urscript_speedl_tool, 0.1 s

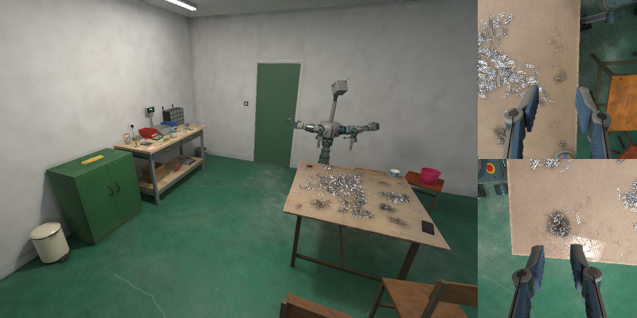R 989 915 2564, -1 100 0, -22 -1 -98, 30. L 1359 918 2505, -2 100 0, 44 1 90, 43. Base. Camera 1958, 0 39 92, 100 -1 0

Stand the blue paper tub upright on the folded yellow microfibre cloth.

speedl(in_tool([0.000, 0.000, 0.000, 0.00, 0.00, 0.00]), a=5) # right
rq_move(176) # right
speedl(in_tool([0.000, 0.000, 0.000, 0.00, 0.00, 0.00]), a=5) # left
rq_move(142) # left
set_base([0.053, 0.165, 0.02])
